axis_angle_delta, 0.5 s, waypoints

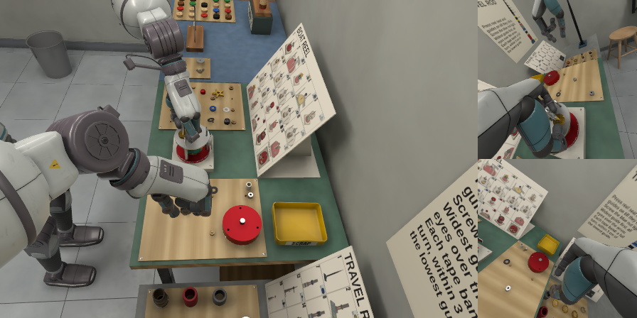R 603 -305 188, 0 0 -100, 100 -1 0, 11, tips 21 36 153, 23 80 155, 9 54 92. L 585 -3 90, 0 0 -100, -53 85 0, 16, tips 24 -33 133, 26 -83 135, 9 -55 87. Base. Camera 643 -603 728, 11 62 -78, 99 -7 8

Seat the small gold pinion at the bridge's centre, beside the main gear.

right position: 0.0 0.0 0.0; gripper: 1.1; thumb: 0.0 0.0 0.0; index: 0.0 0.0 0.0; middle: 0.0 0.0 0.0
left position: 0.1 -0.1 5.9; rotation: -0.03 0.34 -0.94 1.0; gripper: 1.6; thumb: 0.1 -0.1 0.0; index: 0.0 0.0 0.0; middle: 0.0 0.1 0.6
base: 0.0 0.0 0.0
